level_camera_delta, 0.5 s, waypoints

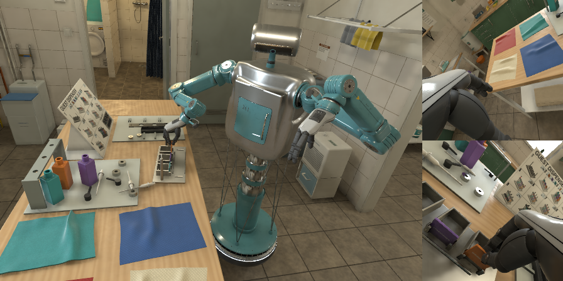R -143 666 1119, -6 100 2, -100 -6 -7, 0, tips 14 39 124, 20 52 126, 4 53 126. L 317 408 690, 0 100 0, 71 0 70, 96, tips 15 12 123, 21 -106 124, 4 -106 125. Base. Camera 740, 4 49 87, 100 -8 0

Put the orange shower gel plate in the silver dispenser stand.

R500518500500500500500t501518493i501487495m500494497 L501500500500500500500 B500499500
